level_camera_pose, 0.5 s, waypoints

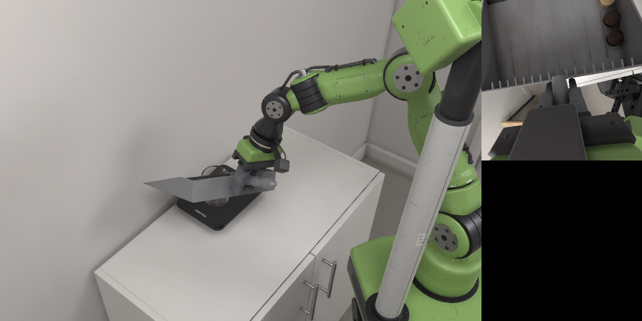R 2 853 836, -35 92 -16, 76 38 52, 26. Camera 1128, 0 68 74, 100 0 0
R501713459465592484576538552026

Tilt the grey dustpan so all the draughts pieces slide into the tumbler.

R495706465475593472580536548000
